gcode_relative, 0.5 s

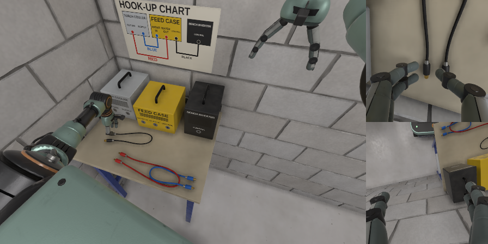R 624 5 1372, 0 0 -100, 0 100 0, 126, tips 0 -75 146, 12 74 147, -12 74 147. L 427 644 882, 2 16 -99, -89 -45 -9, 28, tips 0 23 145, 12 -22 147, -12 -22 147. Base. Camera 122 40 1603, 57 30 -77, 47 -88 0

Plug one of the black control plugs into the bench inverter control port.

T2 G91 G1 X-0.7 Y3.6 Z-6.8 A-0.1 B0.3 C0.8 S27.4
